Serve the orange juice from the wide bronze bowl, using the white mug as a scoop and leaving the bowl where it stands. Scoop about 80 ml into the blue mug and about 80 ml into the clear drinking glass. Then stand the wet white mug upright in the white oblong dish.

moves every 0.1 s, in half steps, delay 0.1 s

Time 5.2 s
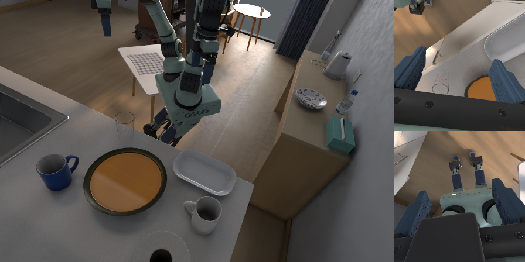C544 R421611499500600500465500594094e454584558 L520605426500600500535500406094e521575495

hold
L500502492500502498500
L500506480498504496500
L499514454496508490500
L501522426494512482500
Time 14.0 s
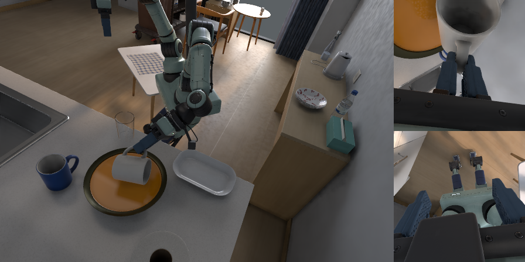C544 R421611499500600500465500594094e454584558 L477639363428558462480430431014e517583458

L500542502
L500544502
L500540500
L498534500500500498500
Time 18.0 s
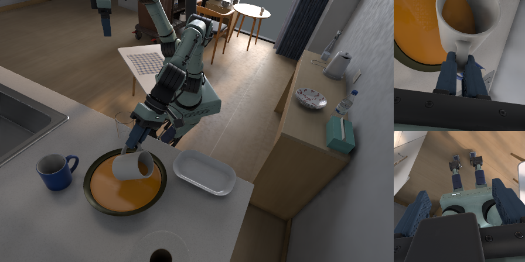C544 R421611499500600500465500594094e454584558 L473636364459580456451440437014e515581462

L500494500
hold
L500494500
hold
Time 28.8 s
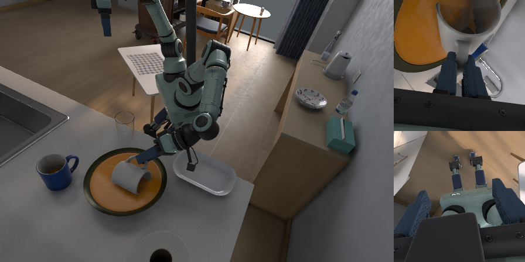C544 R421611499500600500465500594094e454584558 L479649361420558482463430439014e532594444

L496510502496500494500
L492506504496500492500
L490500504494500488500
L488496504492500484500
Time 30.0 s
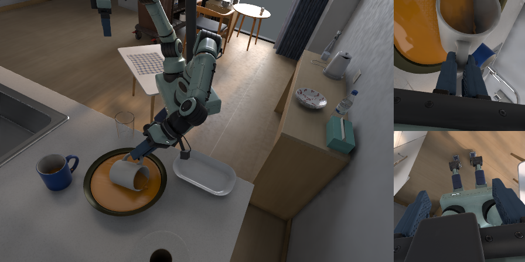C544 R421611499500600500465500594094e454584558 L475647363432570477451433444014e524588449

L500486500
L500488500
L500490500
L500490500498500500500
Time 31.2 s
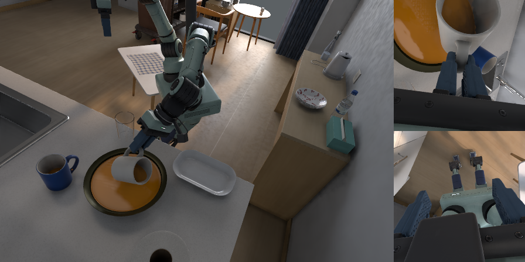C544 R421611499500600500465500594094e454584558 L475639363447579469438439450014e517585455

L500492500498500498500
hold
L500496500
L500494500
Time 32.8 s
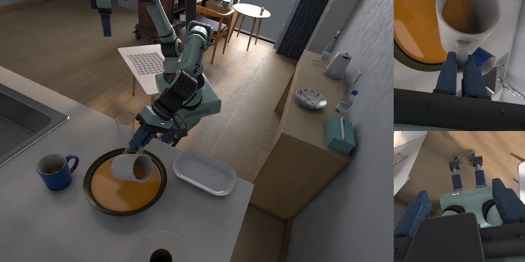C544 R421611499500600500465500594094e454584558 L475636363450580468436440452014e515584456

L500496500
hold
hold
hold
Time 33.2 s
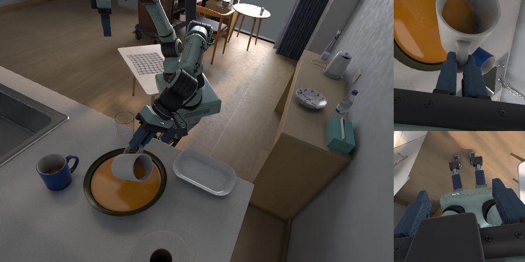C544 R421611499500600500465500594094e454584558 L475635363450580468436440452014e515584456

hold
hold
hold
L498490504498502498500
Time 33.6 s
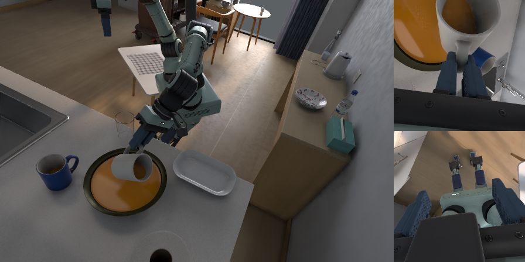C544 R421611499500600500465500594094e454584558 L475635363450580468436440452014e515584456

L494484512498504496500
L486474528494506490500
L477468548492506486500e457478553
L465464572488508480500e437472581
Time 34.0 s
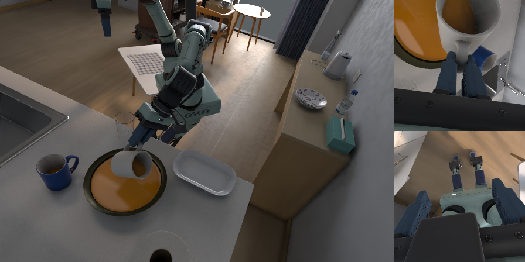C544 R421611499500600500465500594094e454584558 L474633365451581468433442453014e513583458

L455460591488510478500e429474601
L451462605488510480500e423480615
L451466613490510484500e433488617
L449468617492510488500e447494617
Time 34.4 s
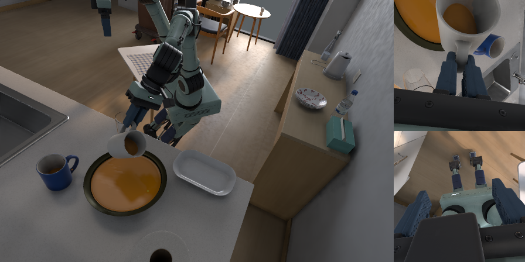C544 R421611499500600500465500594094e454584558 L467627379460585465424448461014e501579474

L449470619494510494500e463498612
L449476623498510498500e475502608
L449482623500512500500e485508604
L449490625502512504500e497510598
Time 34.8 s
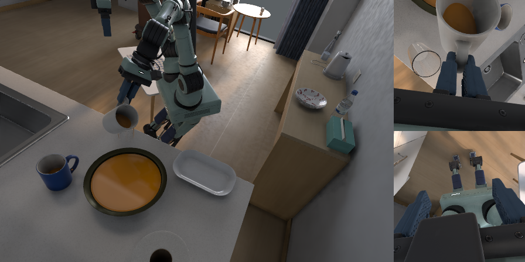C544 R421611499500600500465500594094e454584558 L458622401462585464419451468014e494578495

L449498625506512510500e509512592
L455514619512512518500e523508578
L461530606516512524500e533504560
L473546578516510522500e532500538
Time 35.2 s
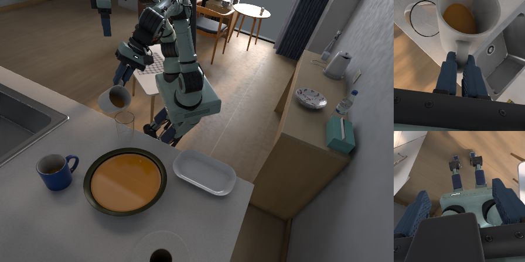C544 R421611499500600500465500594094e454584558 L449622423455584471420448472014e495580512

L485554550512508516500e526498518
L492546524506504508500
L496532512502502504500
L500516504
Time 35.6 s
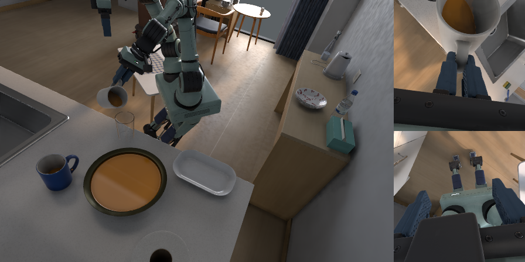C544 R421611499500600500465500594094e454584558 L446631434445581481424442471014e499580517

hold
hold
hold
L502494496506500508500
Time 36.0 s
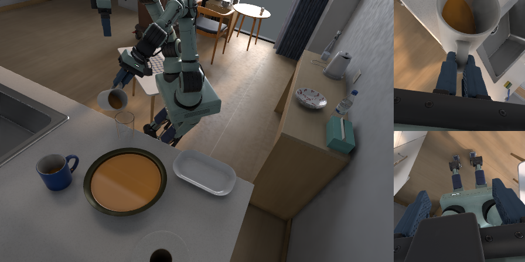C544 R421611499500600500465500594094e454584558 L446633434445581481424442471014e500580517

L506492494512500516500
L508492492516500522500
L510494492516500524500
L510494492516500522500e520490468
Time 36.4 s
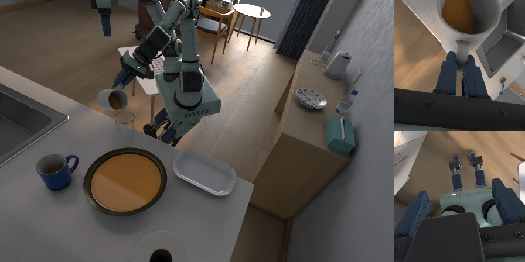C544 R421611499500600500465500594094e454584558 L446632433439578486429438467014e503578513

L510492492514500520500
L510492492514500518500
L508492494512500518500
L510494494512500518500
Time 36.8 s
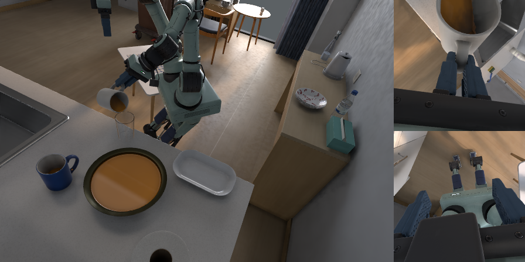C544 R421611499500600500465500594094e454584558 L448632432430571493436433461014e507576508

L510494492512500518500
L510494492514500518500
L512492490514500518500
L512492490514500518500
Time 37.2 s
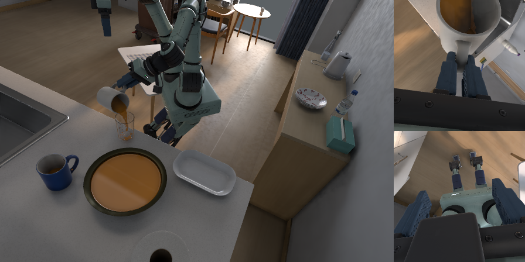C544 R421611499500600500465500594094e454584558 L450631431423564499444431455014e510575502

L514492490514500518500
L514492490514500520500
L516492488516500522500
L518492484516500524500e506500458
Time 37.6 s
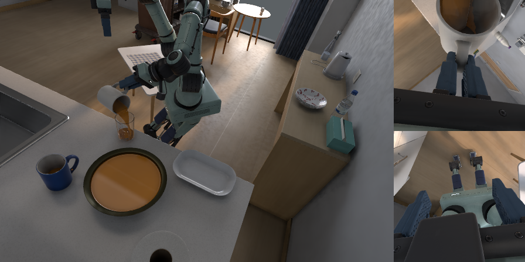C544 R421611499500600500465500594094e454584558 L452630429416555505451430448014e512575497

L520492484518500524500
L518492486516500522500
L516492488514500518500
L512494490510500516500
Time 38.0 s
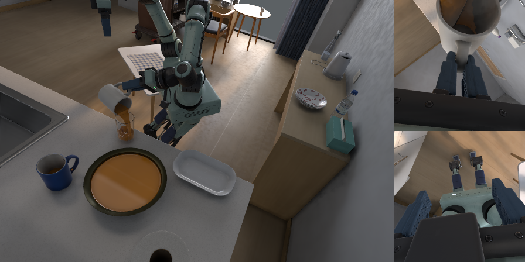C544 R421611499500600500465500594094e454584558 L455629426410542510461430441014e513575489

L510494492508500512500
L506496496506500508500
hold
hold
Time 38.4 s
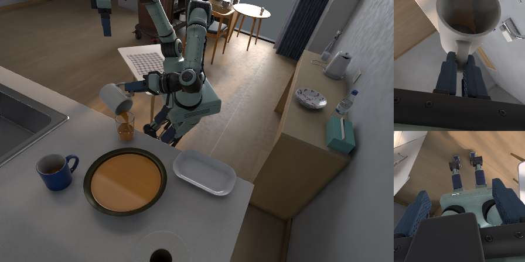C544 R421611499500600500465500594094e454584558 L457628425407535512466431436014e514575485

hold
hold
hold
hold
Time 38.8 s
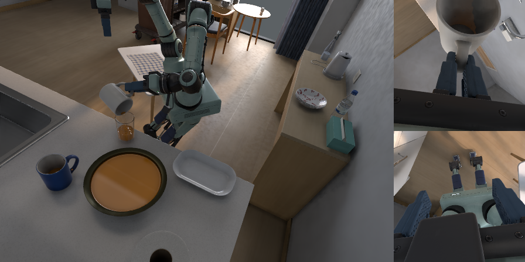C544 R421611499500600500465500594094e454584558 L457628425407534513466431436014e514575485

hold
hold
hold
hold
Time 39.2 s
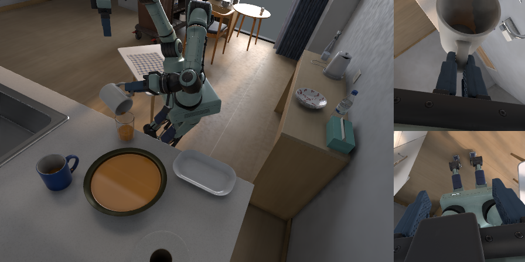C544 R421611499500600500465500594094e454584558 L457628425407534513466431436014e514575485

hold
hold
hold
L500490500498498498500
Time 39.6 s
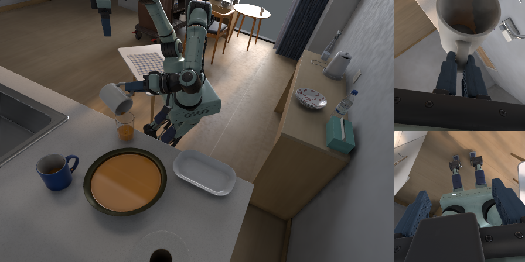C544 R421611499500600500465500594094e454584558 L457628425407534513466431436014e514575485

L500480502494498494500
L504466500488494486500
L512456498482492478500
L524454492474488468500
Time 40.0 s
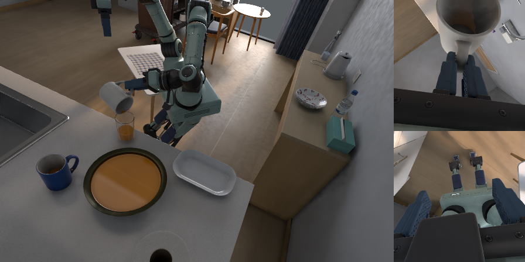C544 R421611499500600500465500594094e454584558 L457625425408539510464431438014e514575489

L538460486470486460500e471504568
L552474477465482454500
L562486471465482450500
L566500465465482448500
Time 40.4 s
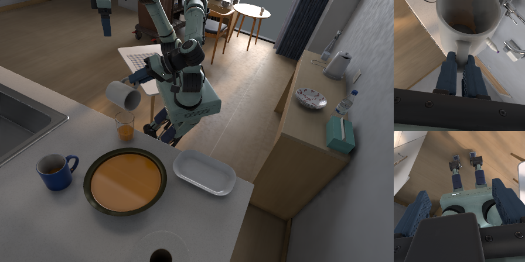C544 R421611499500600500465500594094e454584558 L463618422420559494452430446014e510575500

L572510461467482446500
L576522457469480444500e450512525
L577530455471480444500
L581540453473482442500e460510512
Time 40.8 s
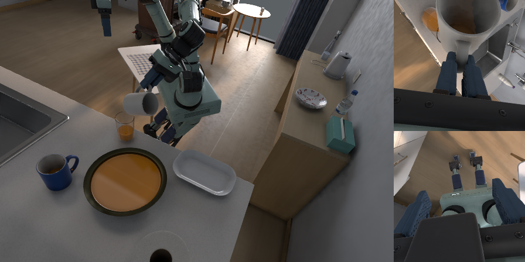C544 R421611499500600500465500594094e454584558 L476620416445579472436439453014e503577507

L585546449475482442500e482506506
L589554447475482440500e484504498
L593558443477482440500e466508488
L597566441479482440500e450510475
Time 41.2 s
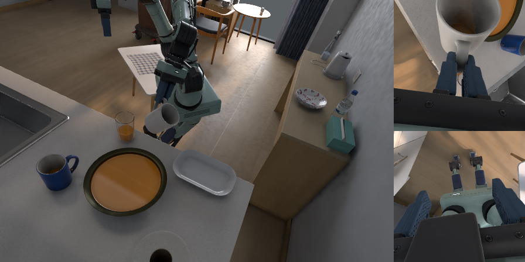C544 R421611499500600500465500594094e454584558 L491628407480587455422458453014e497578508

L599572439481482440500e448512461
L599578439483482442500e447514445
L597580441485484446500e447516431
L589578447489486454500e455516423
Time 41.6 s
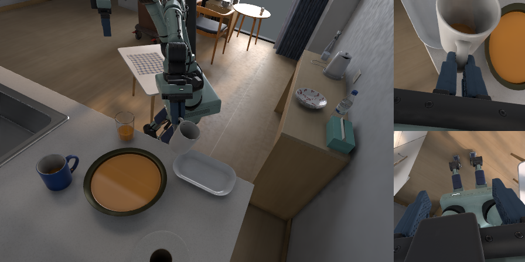C544 R421611499500600500465500594094e454584558 L508640396518581444417482447014e488580502

L577576455492490464500e465516418
L562566465496494478500
L548556475
L530542488
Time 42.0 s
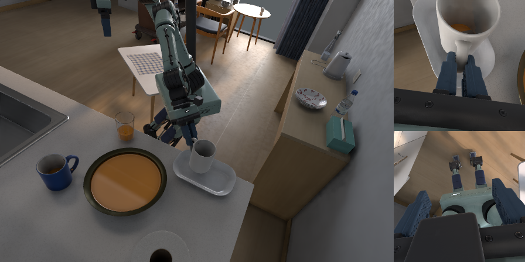C544 R421611499500600500465500594094e454584558 L522654387540571442418499442014e482583488

L516530494
L504516498
hold
hold
